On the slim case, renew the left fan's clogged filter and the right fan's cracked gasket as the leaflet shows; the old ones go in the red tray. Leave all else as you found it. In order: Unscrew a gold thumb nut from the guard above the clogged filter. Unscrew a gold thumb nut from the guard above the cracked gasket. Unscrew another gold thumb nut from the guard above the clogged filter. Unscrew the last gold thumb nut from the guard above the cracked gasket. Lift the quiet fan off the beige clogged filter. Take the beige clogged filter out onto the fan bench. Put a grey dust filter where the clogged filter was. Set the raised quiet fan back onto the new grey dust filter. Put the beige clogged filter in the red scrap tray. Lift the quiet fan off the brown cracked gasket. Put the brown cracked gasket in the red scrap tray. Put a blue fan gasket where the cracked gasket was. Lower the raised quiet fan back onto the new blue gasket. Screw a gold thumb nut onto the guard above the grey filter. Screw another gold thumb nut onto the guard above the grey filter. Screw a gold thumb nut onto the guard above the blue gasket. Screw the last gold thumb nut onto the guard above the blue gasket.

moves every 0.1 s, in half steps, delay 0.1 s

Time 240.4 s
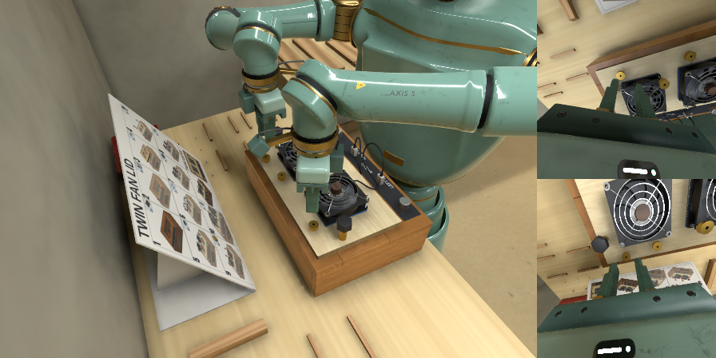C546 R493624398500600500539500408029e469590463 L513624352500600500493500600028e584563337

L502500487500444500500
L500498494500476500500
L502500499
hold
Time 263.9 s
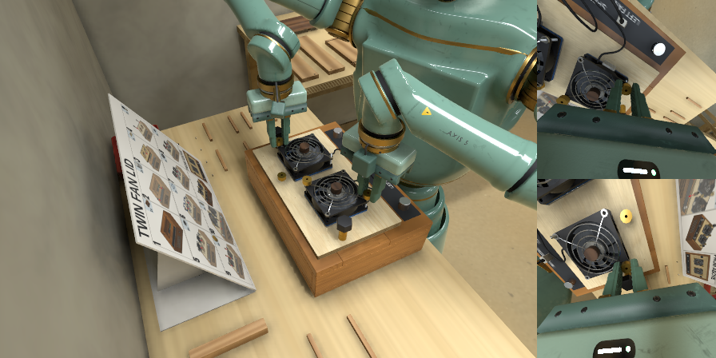C546 R499629401500600500400500494017e479556468 L540629361501600501552500415016e597594321

R500500500500610500500e519470497 L496498493498612504500e497512500
R500500500502610499500e509488498 L496498493500610503500e500504500
R500500500502610499500e502498499 L496498495498610501500e500502500
R500500500500610500500e502500499 L496498495500612503500e500500500
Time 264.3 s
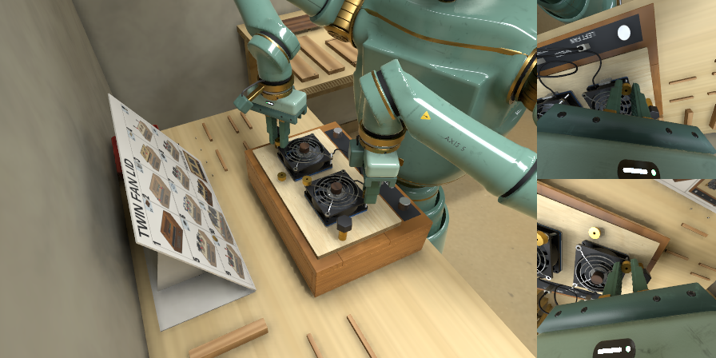C546 R499630401500600500430500571017e482552468 L540629360501600500471501404016e597596321

R500500500500610500500e502498499 L496498498500612503500e500500500
R499500498500602500500e499502498 L496498498498604501500
R499500498500564500500 L497498500498564501500
L497498500501524502500
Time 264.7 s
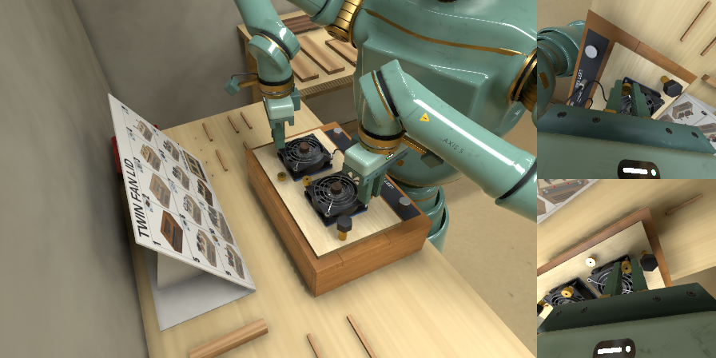C546 R499630401500600500491500600017e482552468 L540629360501600500416500445016e596597321

hold
hold
R499500498500500500515 L498498501498500501515
R499500498500500500507 L498498501498500501511
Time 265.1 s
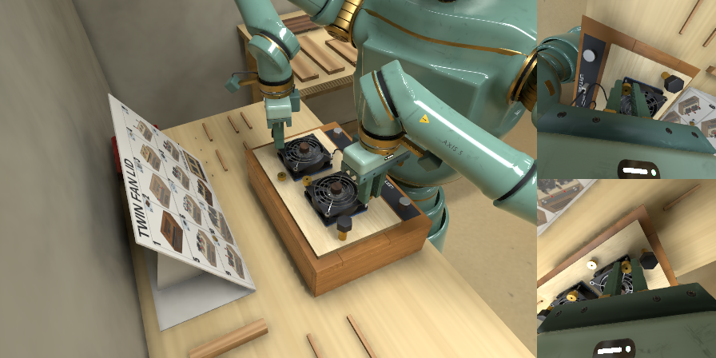C546 R499630401500600500493500600030e482552468 L540629360500600500415500447022e596598321

hold
hold
R501498502 L501498502500494500500
R501486502 L500500500500462500500
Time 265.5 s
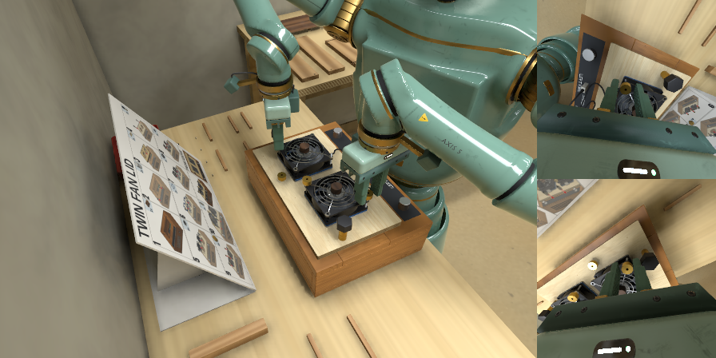C546 R499630401500600500493500600024e482552468 L539629360500600499416500446027e596597321

R500476500500492500500 L500500500501428502500
R501482502500452500500 L501498502501412502500
R501494502500410500500 L501498502500410500500
R501498502500392500500 L500498500500410500500
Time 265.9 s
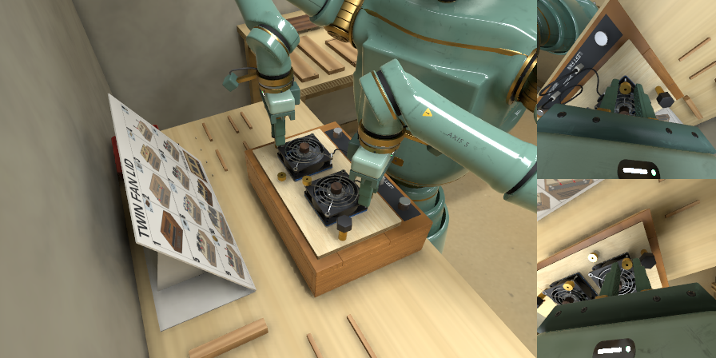C546 R499626401500600500459500591024e480555469 L539629360500600500462500407027e598590321

R500500500500390500500 L500498500500410500500
R500500500500390500500 L503498500500410500500
R500500500500390500500 L503500500500410500500
R501500502500390500500 L501500502501412502500
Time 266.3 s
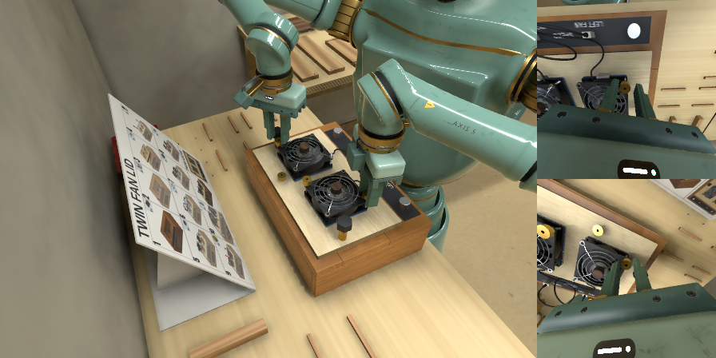C546 R499626401500600500405500530024e475564469 L540629360500600500530500405027e600582321

R501500502500388500500 L500500500501412502500
R503500500500390500500 L501498502500410500500
R503500500500392500500 L501498502500410500500
R503500503498390501500 L501498502500410500500
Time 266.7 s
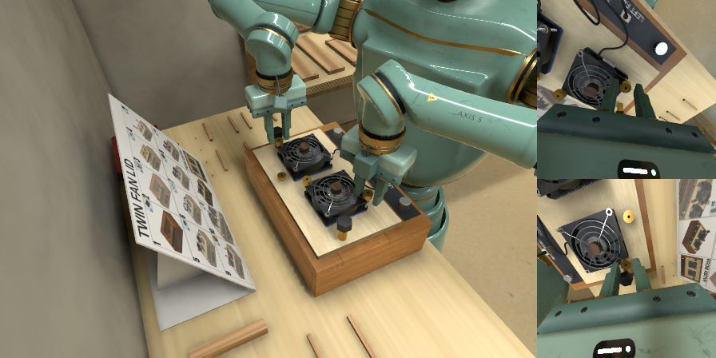C546 R499626401500600500414500449024e472573468 L539629360500600500584500445027e602575322

R503498503498388501500 L500498500500410500500
R501498502500388500500 L500498500500412500500
R500500500500390500500 L501498502500412500500
R500502500500390500500e495546486 L501498502500410500500
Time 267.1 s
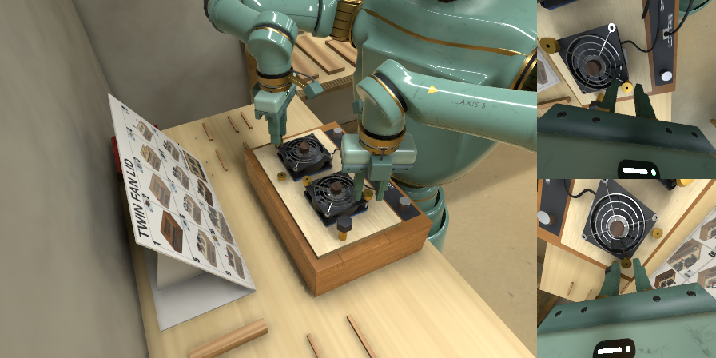C546 R499626401500600500483500402024e470581467 L539629360499600500599501511027e602568324

R500500500501390502500 L501498502500410500500
R500500500498390501500 L500500500500410500500
R501500502498392501500 L501500502500412500500
R501498502500390500500 L501498502500412500500
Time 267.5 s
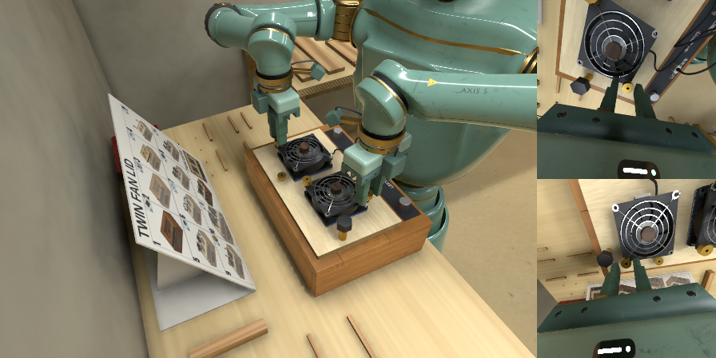C546 R499626401500600500562500422024e469591464 L539629360500600499569501572027e603560328

R500498500500390500500e500514494 L501498502500412500500
R500500500500390500500e500500500 L501498502501412502500
R500500500500390500500e500498500 L501498502501412502500
R503500500500392500500e500500500 L500500500500412500500
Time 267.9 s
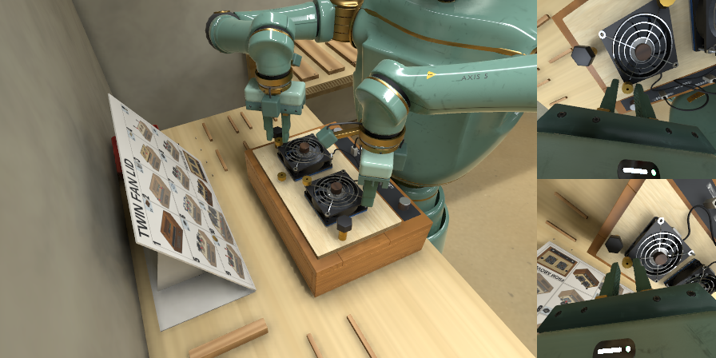C546 R499626401500600500600500495024e469592464 L539629360499600500509500600027e603552332

R501500502498390501500e500502500 L499500498500410500500e496484514
R501500502500390500500e500504500 L500498500500410500500e500500500
R502500499500396500500e500508497 L501498502500410500500e500500500
R502502499500436500500 L501500502500412500500e501498502
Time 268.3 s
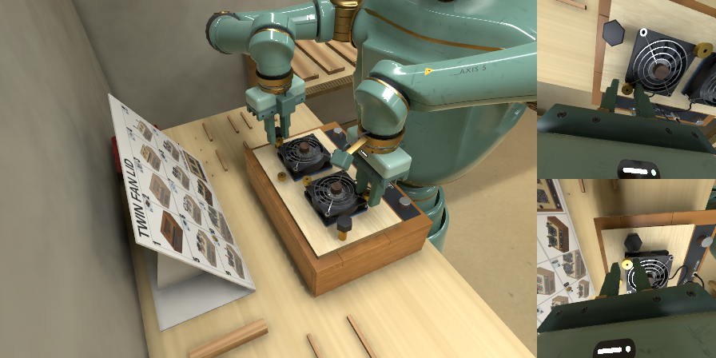C546 R499627401500600500572500569024e469593463 L539629359500600499443501582027e603550334

R500506500 L501500502500412500500e500500500
R500512500500498500500 L500500500500410500500e500502497
R501518502 L502500499501416502500e502508493
R501514502 L502500499501448502500
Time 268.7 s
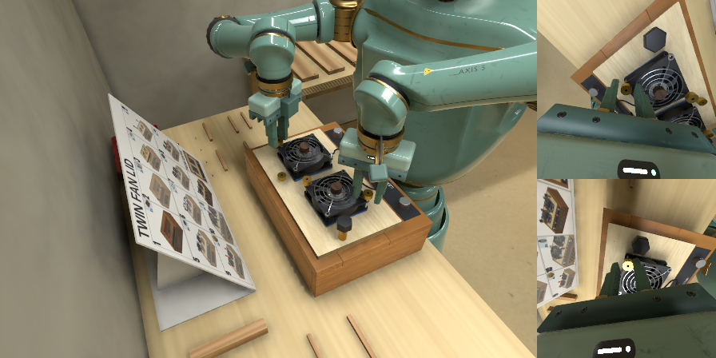C546 R499629401500600500565500576024e469596463 L539629359500600500405500530027e603551334

L501498502500482500500
hold
hold
R501498502500500500476 L500500500500500500472
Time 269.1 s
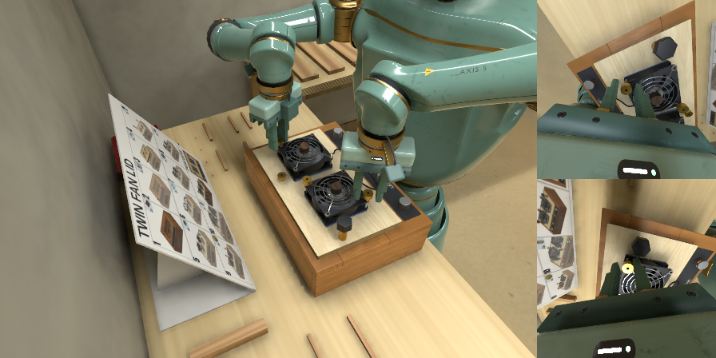C546 R499630401500600500565500576024e469597463 L539629360500600500402500522027e603550334

hold
R501500502
hold
R499500498498508501500 L501500502500508500500
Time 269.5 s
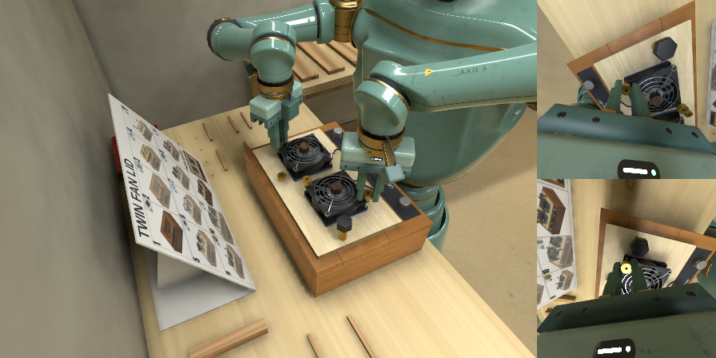C546 R499630401501600500565499576017e469597463 L539629360500600500402500522016e603550334

R499500498498548501500 L500500500500548500500
R500498500500588500500 L500500500500590500500
R498498501500608500500 L502500499500608500500
R498498501500612500500 L503500500500612500500
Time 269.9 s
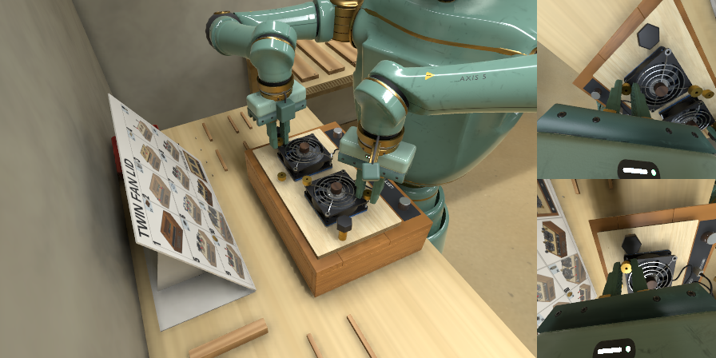C546 R499630401501600500595499530017e469591465 L539629360500600500429500571016e603557330

R498498501501612502500 L504500499500610500500
R498498501501612502500 L506500498500610500500
R498498501501612502500 L506500498500612500500
R498498501501612502500 L506502495499612498500
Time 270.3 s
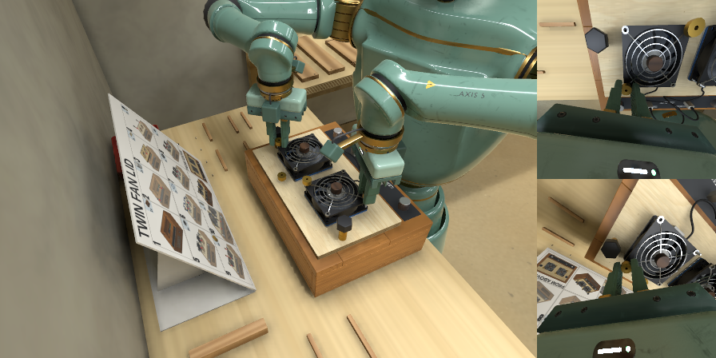C546 R499630401500600499586499448017e470582467 L539629360499600500506500600016e602567325

R498498501501610502500 L506500495499610498500
R500498500503612500500 L505500493499612498500
R500498500502614499500 L506500492499612498500
R500498500500614500500 L506500492497612500500
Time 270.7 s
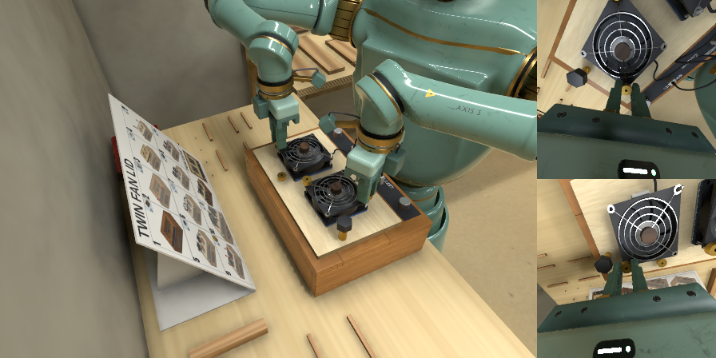C546 R499630401500600499518499402017e472573468 L539629361500600501579500562016e601576322

R500498500501612502500 L503498492497612500500
R500498500501610502500 L503498492497610500500e493546492
R500498500503610500500 L503498492498610501500
R500498500502610499500 L503498492498610501500
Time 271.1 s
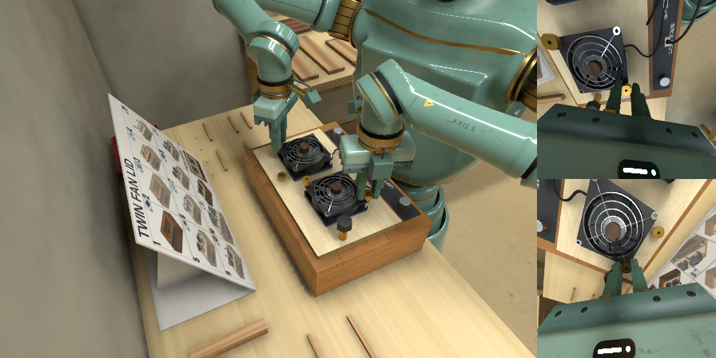C546 R499630401500600500438500421017e475565469 L539629361500600501598500482016e599586321

R500498500500610500500 L502498493498610501500
R499498498501612502500 L502498493498612501500
R499498498503612500500 L499498493498612501500
R499498498502610499500 L499498493498610501500
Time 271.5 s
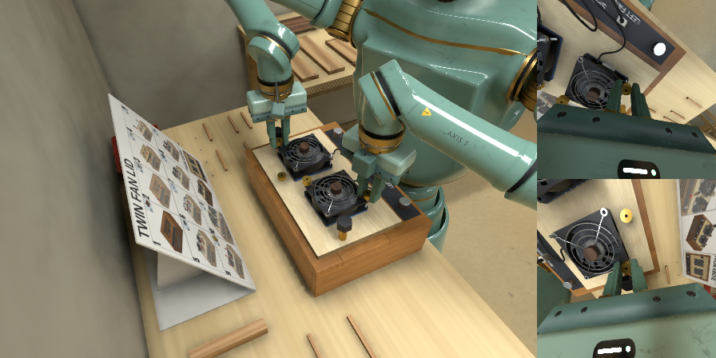C546 R499630401500600500400500495017e479556468 L540630360501600501551500414016e597594321

R499498498500610500500e520470496 L498498494500610503500e498514501
R500498497501610502500e509486498 L498498494500610503500e503500500
R500498497500610500500e502498499 L499498496498610501500e502498499
R500498497500610500500e500502500 L497498497498610501500e500498500
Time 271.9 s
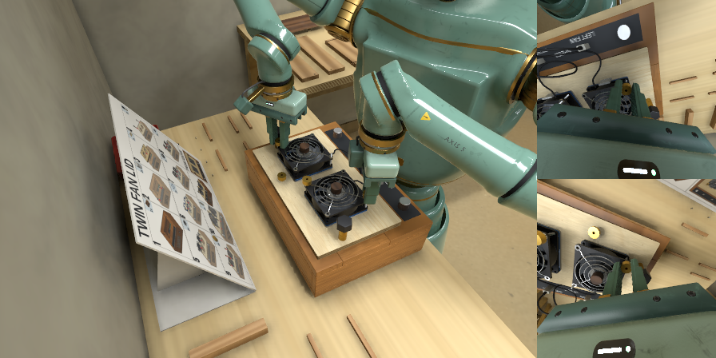C546 R499630401500600500429500571017e482552468 L540630360501600500471501404016e597596321

R500498497500610500500e500502500 L497498497498612501500e500500500
R500498497500604500500e502498499 L497498497500604503500
R500498497500566500500 L499498498500566503500
hold
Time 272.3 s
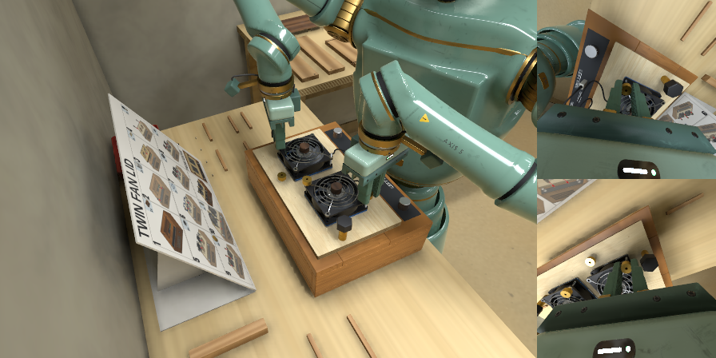C546 R499630401501600500491500600017e482552468 L540630360500600500416500446016e596598321

hold
L497498500500500500500
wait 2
R499498498500500500515 L499498498500500500515
R499498498500500500507 L500498500500500500511
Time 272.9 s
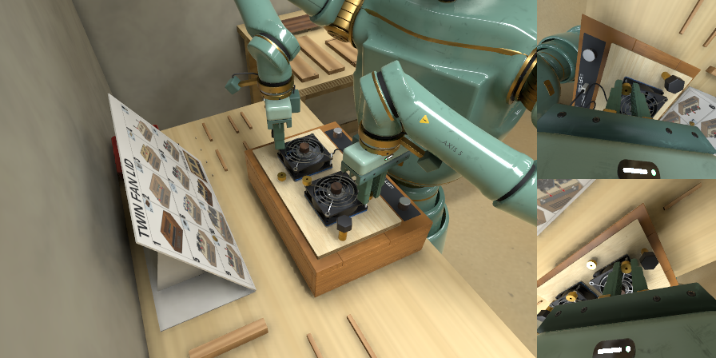C546 R499630401501600500493500600017e482552468 L540630360500600500415500447017e596598321

hold
L500498503
R503496503 L500498503500494500500
R503486500 L501500502500462500500
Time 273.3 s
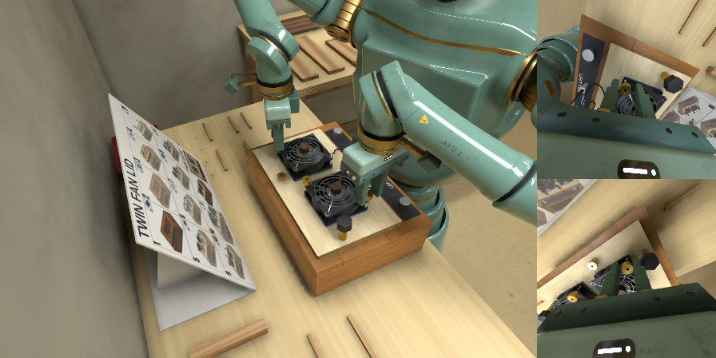C546 R499630401501600500493500600024e482552468 L539629360500600500416500446027e596598321

R504476499500492500500 L502498499500428500500
R503482500500452500500 L502498499500412500500
R500494500500410500500 L501498502500410500500
R498500501500392500500 L500500503500410500500
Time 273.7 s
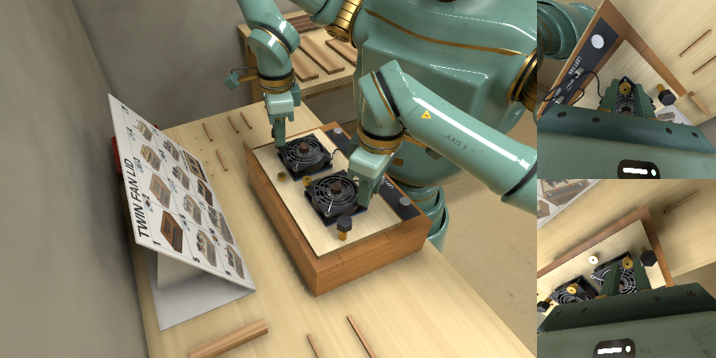C546 R500626401500600500468500595024e480554468 L540629359500600500455500411027e598591321

R498500501500390500500 L500500503498412501500
R501500502500390500500 L501498502498412501500
R501500502500390500500 L501498502500410500500
R500498503498390501500 L501498502501410502500
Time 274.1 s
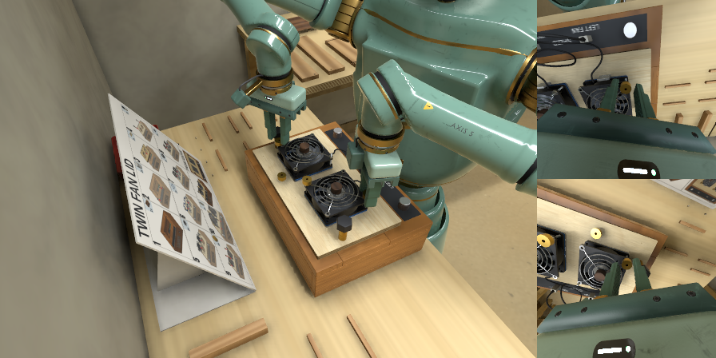C546 R499627401500600501408500539024e475564469 L539629360500600500522500402027e600583321

R501498502500390500500 L502498499501410502500
R501500502500390500500 L503498500500410500500
R500500500500390500500 L503498500500412500500
R500500500500388500500 L500498503500412500500
